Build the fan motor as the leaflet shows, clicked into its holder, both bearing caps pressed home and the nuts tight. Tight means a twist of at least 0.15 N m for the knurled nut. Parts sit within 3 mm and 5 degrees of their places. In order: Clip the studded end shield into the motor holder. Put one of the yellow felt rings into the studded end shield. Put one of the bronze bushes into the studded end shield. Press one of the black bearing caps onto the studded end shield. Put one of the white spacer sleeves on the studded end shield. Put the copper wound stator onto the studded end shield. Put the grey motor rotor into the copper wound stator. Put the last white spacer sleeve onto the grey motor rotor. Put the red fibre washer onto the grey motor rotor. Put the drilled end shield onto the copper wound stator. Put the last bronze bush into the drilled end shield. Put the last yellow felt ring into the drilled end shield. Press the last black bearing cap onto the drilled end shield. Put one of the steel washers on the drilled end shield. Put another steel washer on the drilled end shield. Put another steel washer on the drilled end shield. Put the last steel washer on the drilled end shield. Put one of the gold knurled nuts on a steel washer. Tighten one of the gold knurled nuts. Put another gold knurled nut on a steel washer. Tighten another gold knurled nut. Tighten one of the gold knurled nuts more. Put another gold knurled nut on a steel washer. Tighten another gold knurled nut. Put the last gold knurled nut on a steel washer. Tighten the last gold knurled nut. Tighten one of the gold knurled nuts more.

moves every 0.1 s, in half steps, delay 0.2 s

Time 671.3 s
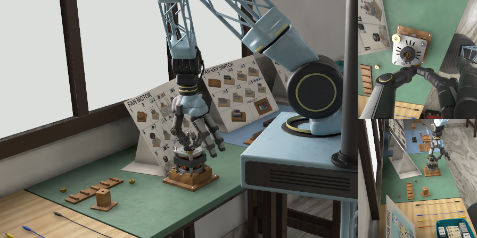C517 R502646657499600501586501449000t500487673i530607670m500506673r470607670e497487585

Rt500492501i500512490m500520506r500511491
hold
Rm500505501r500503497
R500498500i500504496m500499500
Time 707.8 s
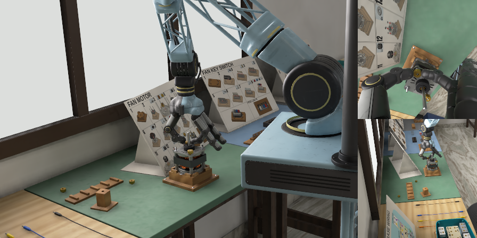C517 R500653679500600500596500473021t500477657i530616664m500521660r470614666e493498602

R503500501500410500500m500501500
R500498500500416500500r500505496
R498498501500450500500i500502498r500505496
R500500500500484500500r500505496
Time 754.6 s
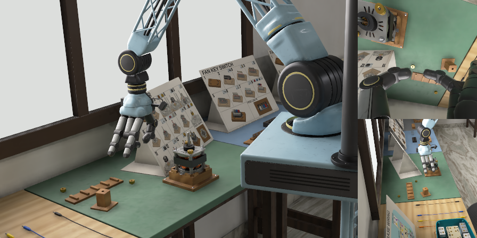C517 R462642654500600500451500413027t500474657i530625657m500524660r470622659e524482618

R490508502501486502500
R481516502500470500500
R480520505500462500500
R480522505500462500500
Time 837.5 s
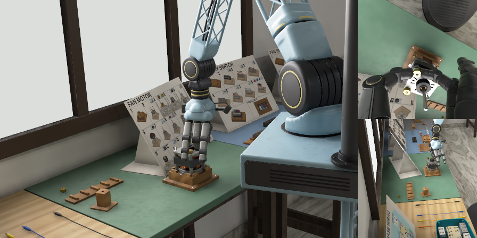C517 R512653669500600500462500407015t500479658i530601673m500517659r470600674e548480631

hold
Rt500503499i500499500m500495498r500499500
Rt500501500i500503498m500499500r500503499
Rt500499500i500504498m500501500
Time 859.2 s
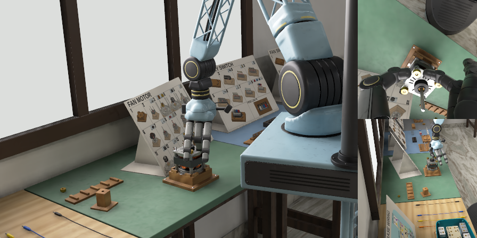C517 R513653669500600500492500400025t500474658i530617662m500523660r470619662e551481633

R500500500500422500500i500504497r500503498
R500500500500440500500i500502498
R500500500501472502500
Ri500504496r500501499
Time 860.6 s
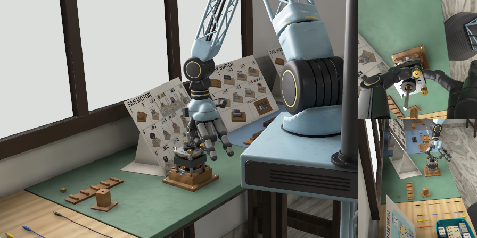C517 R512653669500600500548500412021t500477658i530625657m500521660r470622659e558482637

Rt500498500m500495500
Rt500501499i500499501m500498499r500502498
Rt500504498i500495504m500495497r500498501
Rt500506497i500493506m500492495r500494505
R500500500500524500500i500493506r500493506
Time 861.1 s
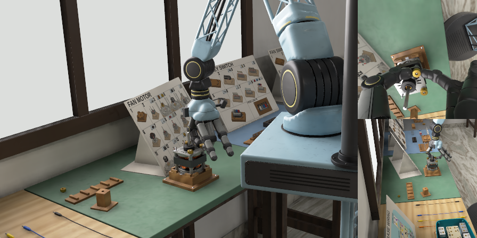C517 R512653669500600500548500412017t500477658i530623658m500517660r470620661e558482637

R500498500500566500500t500506498i500492506m500491496r500494504
R500498500500594500500i500492506r500495503
R500498500500604500500i500492506r500495503
R500500500500580500500t500506497i500492505r500492505
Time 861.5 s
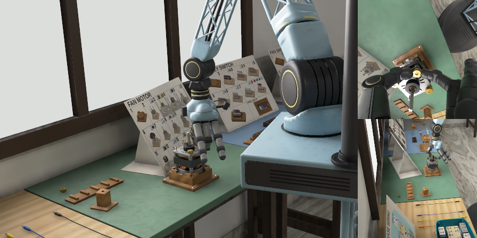C517 R512653669500600500508500400015t500478657i530613666m500517659r470611668e553481635

R502500499500538500500i500493504r500492505
R502498499
Ri500494503r500496502
Ri500494503
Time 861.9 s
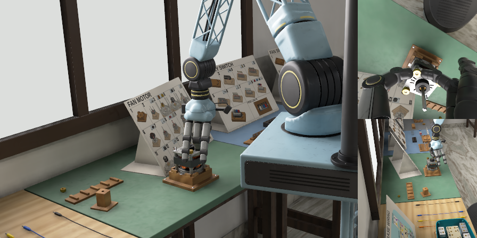C517 R512653669499600500471500404015t500479657i530604672m500517660r470602673e549481632

Rt500503499i500498501m500495498r500499500
Rt500501500i500504498m500499500r500502499
Rt500499500m500501500
hold
Rt500499499m500501499
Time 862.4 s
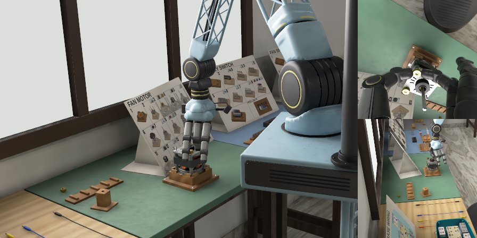C517 R512653669500600500472500404017t500478658i530604672m500518660r470602673e549480632

Rt500499499
Rt500496500m500503500
Rt500496500m500503500
Rt500498500i500504498m500503500r500504498
Ri500512492m500502500r500513492
R500500500500478500500t500501500i500513491r500514491
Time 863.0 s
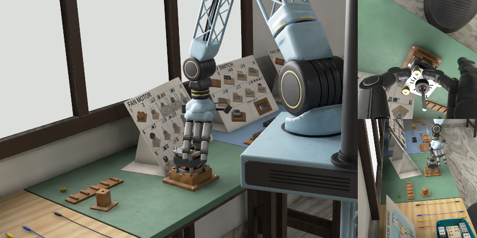C517 R512653669500600500472500404024t500474657i530606671m500522660r470604672e549480632

R500500500500436500500i500511491r500510493
R500500500500406500500i500509493r500506495
R500500500500396500500i500506495r500505496
R500500500500420500500i500504496r500507494e528508518
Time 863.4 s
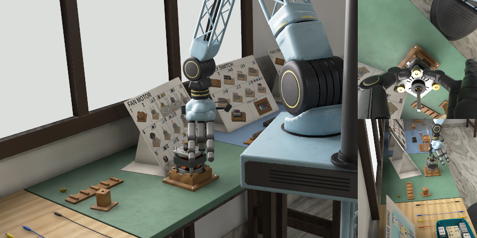C517 R512653669500600500513500401025t500475657i530620661m500523660r470617663e554481635

R500500500500462500500
hold
hold
Rr500501499
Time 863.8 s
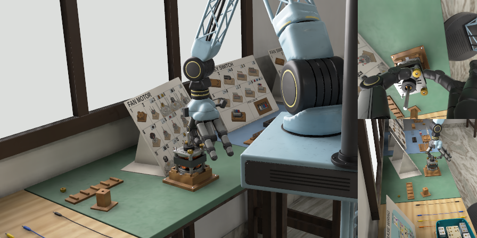C517 R512653669500600500548500412025t500475657i530624657m500523660r470624658e558482637

Ri500501500
R500500500
hold
Rr500502498
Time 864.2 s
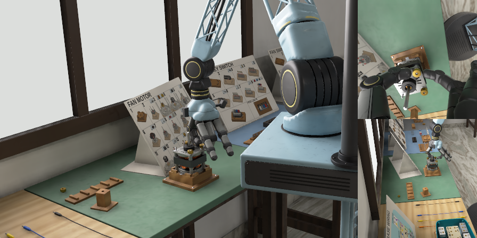C517 R512653669500600500548500412025t500475657i530626656m500523660r470623658e558482637

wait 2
Rt500503500m500497500r500502498
Rt500505500m500495500
hold
Rt500499500m500495500
R500500500t500499500m500499500
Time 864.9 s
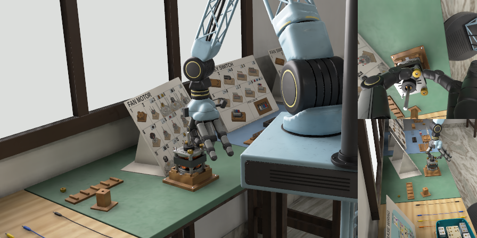C517 R512653669500600500547500412019t500477657i530625657m500519660r470622659e558482637

Rt500501499i500499501m500497498r500501499
Rt500504498i500495505m500494496r500497502
Rt500506498i500491508m500491496r500493505
R500500500500518500500t500505498i500491507m500492496r500492506
R500498500500552500500t500505498i500492506m500491496r500495503
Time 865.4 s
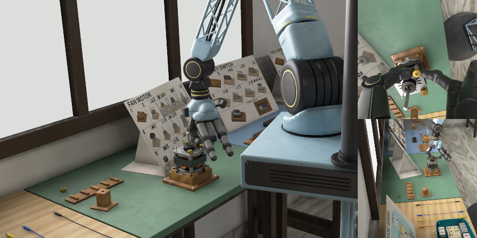C517 R512653669500600500547500412016t500478657i530622660m500517659r470618663e558482637

R500498500500576500500t500505498i500492506r500498501
R500500500500582500500i500492505
R500500500500564500500i500492505r500503498
R500498500500530500500
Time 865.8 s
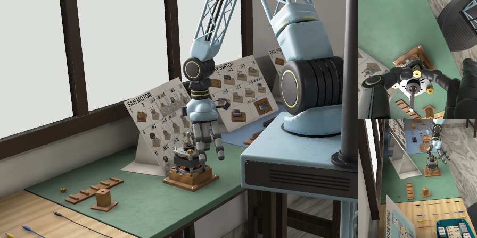C517 R512653669500600500508500400015t500479657i530611668m500517659r470605672e552481634

Ri500494503r500504497
R500500500500500500500
R500500500i500495503
Ri500495503
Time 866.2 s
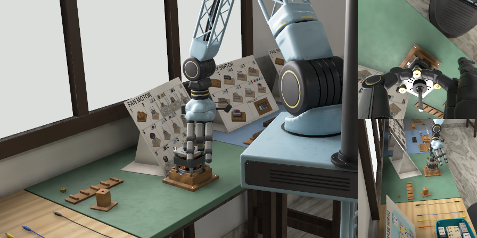C517 R512653669500600500487500401015t500479657i530603673m500517659r470604673e551481633

Rt500503499i500498501m500495498r500503498
Rt500499500i500502498m500499500r500501499
Rm500501500
Rt500499500
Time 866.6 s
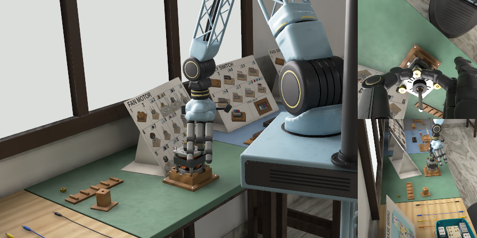C517 R512653669500600500487500401015t500478657i530598675m500517660r470601675e551481633

Rt500499500m500501500r500505497
Rt500499500i500502499m500501500r500507496
Rt500496500i500505498m500504500r500510494
Rm500504499
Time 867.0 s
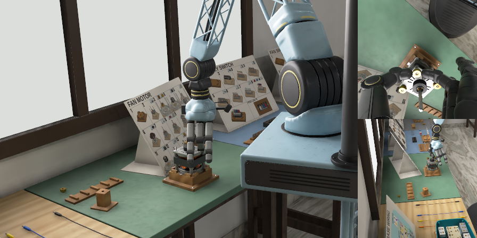C517 R512653669500600500487500401019t500477657i530601673m500519660r470598676e551481633

Rt500498500i500507496m500503500r500509494
Ri500511492r500511493
R500500500500482500500t500501501i500514490r500517488
R500500500500448500500i500512491r500513490
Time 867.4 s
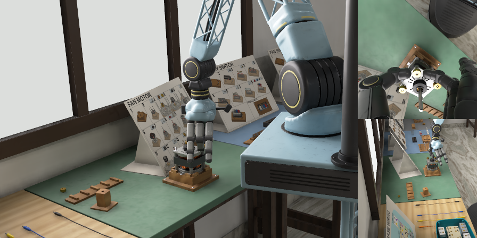C517 R512653669500600500487500401025t500474657i530610668m500523660r470605672e551481633

R500500500500424500500i500508494r500507495
R503500501500418500500i500504496r500508493
R500498500500436500500i500502498r500507494
R500498500501468502500r500506495
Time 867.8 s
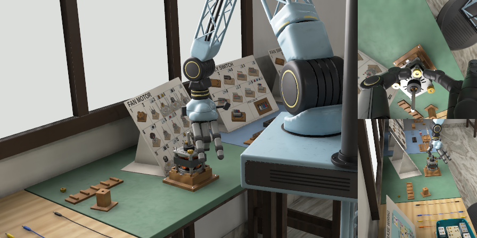C517 R512653669500600500535500406025t500475658i530623659m500523660r470619662e557482637

hold
Ri500501499
hold
hold
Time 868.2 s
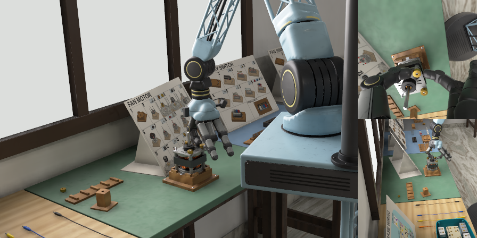C517 R512653669499600500548500412025t500475658i530624657m500523660r470625657e559482638

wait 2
Rt500504499m500497500
Rt500505499m500495500
Rt500505500
Rt500499500m500495500
Rt500499500m500499500
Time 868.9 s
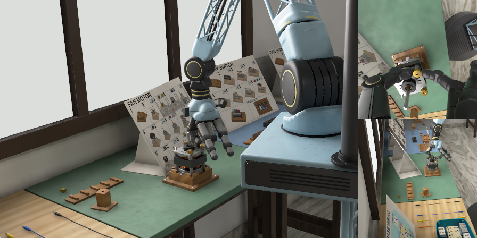C517 R512653669499600500548500412018t500478658i530624657m500519660r470625657e559482638

Rt500501498i500498502m500496498r500498501
Rt500505497i500493506m500493496r500494505
Rt500506497i500493506m500492495r500493506
R500500500500518500500t500505498i500492506m500492496r500492506
R500500500500550500500t500506498i500492506m500491496r500492506
R500500500499574498500i500492506r500492506
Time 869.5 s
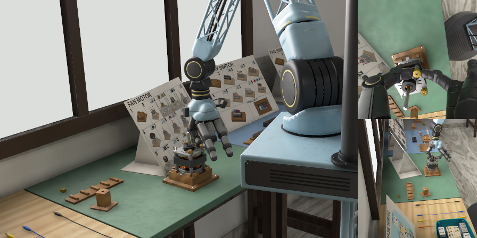C517 R512653669499600500547500412015t500479657i530618662m500517659r470619662e559482638

R500500500499580498500i500492505r500492505
R500500500500580500500i500492505r500492505
R500498500500580500500i500492505r500492505e460492474
R500498500500562500500i500492505r500492505e466494478
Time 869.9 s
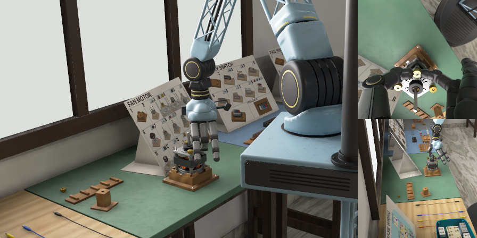C517 R512653669500600500495500400014t500479657i530608669m500517659r470608669e552481634

R500500500500528500500i500493504r500493504e484498490
Re497500497
hold
hold
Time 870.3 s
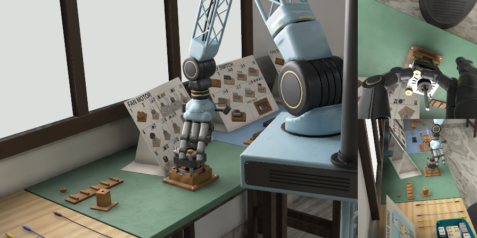C517 R512653669499600500460500408014t500479657i530599675m500517659r470599675e547480631

Rt500503499m500496498
Rt500501500i500501500m500499500r500501500
Rt500499500m500501500
hold
Rt500499500i500499500r500499500
Rt500498500m500501500
Rt500496500m500503500
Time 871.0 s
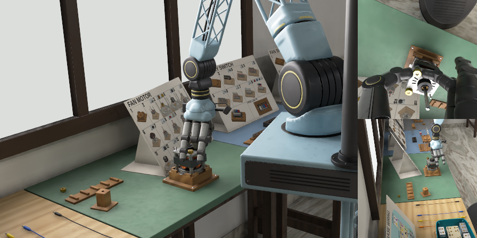C517 R512653669499600500461500408018t500478657i530598675m500519660r470598675e547480631

Rt500496500m500504500
Rt500498500i500505497m500503500r500505497
Ri500515491r500515491
R500500500500482500500i500516490r500516490
R500500500502450499500i500516489r500516489
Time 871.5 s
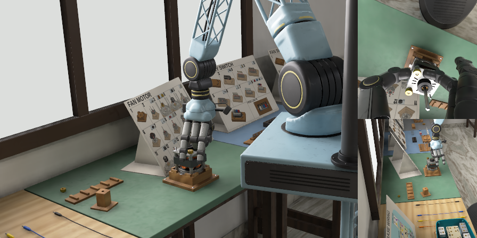C517 R512653669499600500461500408025t500475657i530604672m500522660r470604672e547480631

R500500500500428500500i500512490r500512490
R500500500500422500500i500509493r500509493
R500500500500420500500
R500500500500420500500i500503498r500503498
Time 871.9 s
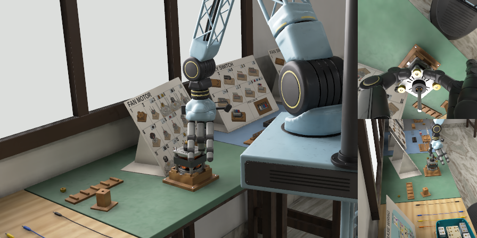C517 R512653669500600500506500400025t500474657i530622659m500523660r470622659e553481634

R500500500500438500500
R500500500500472500500
hold
hold
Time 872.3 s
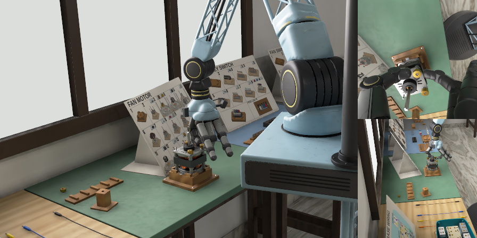C517 R512653669500600500548500412025t500474657i530624658m500523660r470624658e558483637

Rr500502498
hold
hold
hold
Rt500504500m500497500r500502498
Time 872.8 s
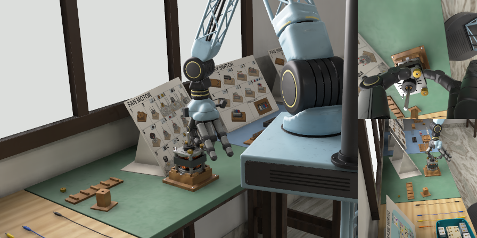C517 R512653669500600500548500412025t500474657i530624658m500523660r470623659e558482637

Rt500505500m500495500
hold
Rt500504500m500495500
Rt500499500m500499500
Rt500501499i500499501m500496498r500500499
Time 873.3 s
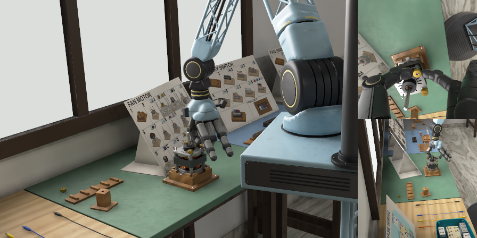C517 R512653669500600500547500412017t500479658i530624658m500518660r470622659e558482637

Rt500503498i500495504m500492496r500496503
Rt500505497i500491507m500491495r500493506
R500500500500518500500t500506498i500492506m500491496r500494505
R500500500500550500500i500492506m500491496r500495503
R500498500500572500500i500492505r500496503
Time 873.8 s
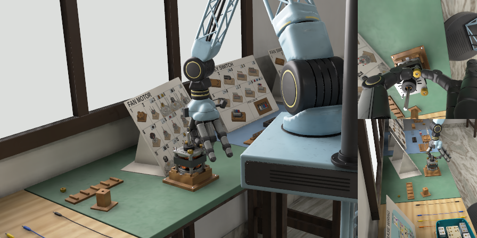C517 R512653669500600500543500410015t500479657i530616664m500517659r470614666e557482637

R500498500500578500500i500492505r500498502
R500500500500580500500i500492505
R500500500500580500500i500492505
R500500500500562500500i500492504r500498501
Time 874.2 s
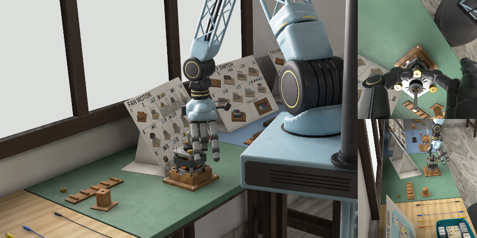C517 R512653669500600500495500400015t500479657i530607670m500517660r470608670e551481633

R502500499500530500500r500496502
Ri500496502r500496502
Ri500496502r500495502
Rr500495503
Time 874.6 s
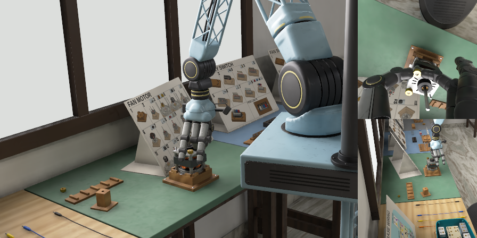C517 R512653669500600500459500409015t500479657i530598675m500517660r470605672e548480631

Rt500503499i500499500m500495498r500499501
Rt500501500i500502499m500499500r500503499
Rt500499500m500501500r500503498
Ri500502499
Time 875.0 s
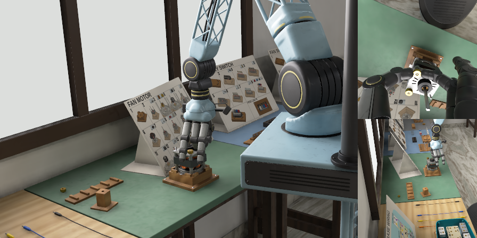C517 R512653669500600500460500408016t500479658i530596676m500518660r470603673e548480631

Rt500499500m500501500
Rt500498500
Rt500496500m500503500
Rt500496500
Rt500498500i500507497r500505497
Ri500515491m500502500r500513492
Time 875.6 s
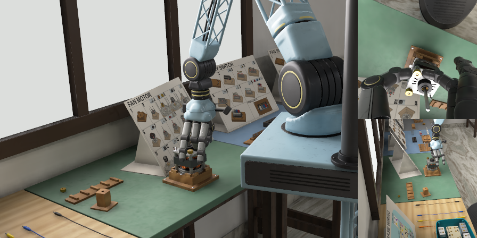C517 R512653669500600500460500408023t500475658i530598675m500521660r470604672e548480631

R500498500500482500500i500516490m500501500r500515489
R500498500500450500500i500516489r500512491
R500500500500428500500i500513491r500505496
R500500500500420500500i500509493r500508493
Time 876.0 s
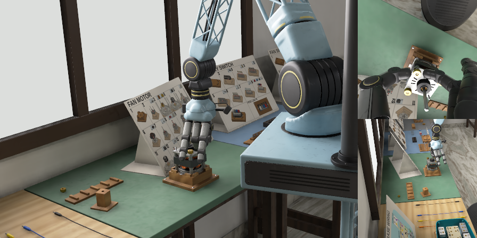C517 R512653669500600500476500403025t500474658i530615665m500523660r470617664e550481632

R498500501500420500500r500505496
R500500500500420500500i500502498r500503497e531508519
R500500500500438500500r500502498e522506514
R500500500500472500500e511502506
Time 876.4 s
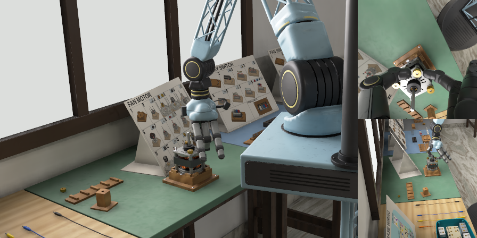C517 R512653669500600500536500407025t500474658i530624658m500523660r470623658e557482637

R500500500500494500500i500503497e503500501
R500500500
hold
hold
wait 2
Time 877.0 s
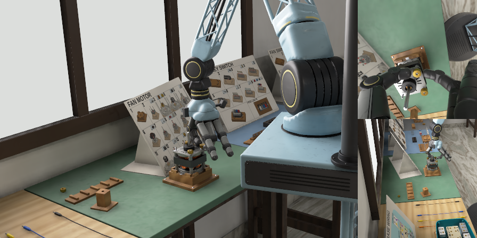C517 R512653669500600500548500412025t500474658i530622659m500523660r470624657e558483637

R500500500500520500500
R500500500500536500500
R500500500501526502500
R500500500
R502500499500502500500
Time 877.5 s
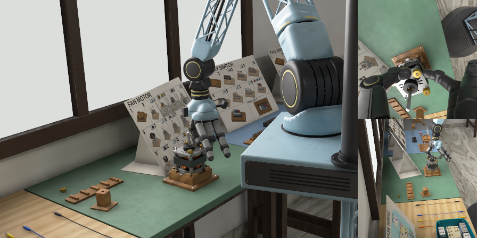C517 R512653669500600500533500406025t500474658i530622659m500523660r470624657e557482636

hold
hold
hold
Rt500502500i500502498m500498500
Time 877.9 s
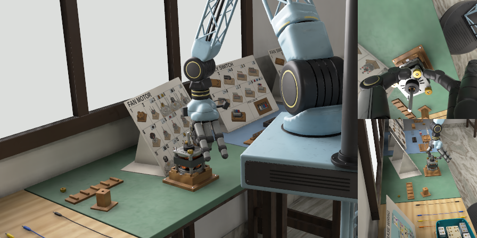C517 R512653669500600500532500405025t500474658i530622659m500523660r470624657e556482636

Rt500505500m500495500
Rm500495500
Rt500504500i500503497m500495500
Rt500498500m500495500
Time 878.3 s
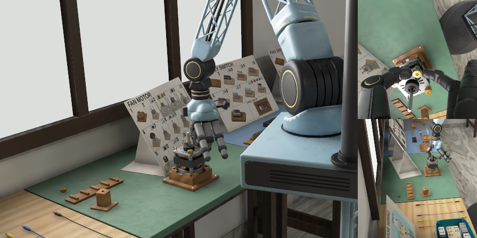C517 R513653669500600500532500405018t500478658i530621660m500519660r470624657e556482636

Rt500500499i500503497m500496498r500499501
Rt500506497i500500499m500490494r500494505
Rt500510495i500496503m500486491r500493506
Ri500494505m500485492r500492506
Rt500509496i500495504r500492506
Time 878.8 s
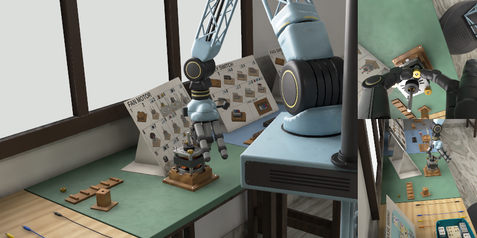C517 R513653669500600500532500405012t500480657i530616664m500515659r470620661e556482636

Ri500496503r500492506
Ri500496502r500492505
R498500501500508500500i500497502m500485492r500492505
R500502500500546500500i500498501r500492505
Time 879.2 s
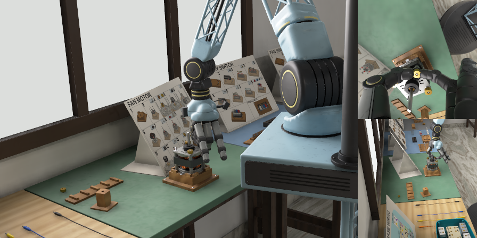C517 R513653669500600500532500405012t500480657i530610669m500515659r470610668e556482636

R500500500500580500500i500495503r500492505
R500500500500560500500i500496503r500492504
R500500500500522500500i500496502r500495502
Ri500498501r500497501
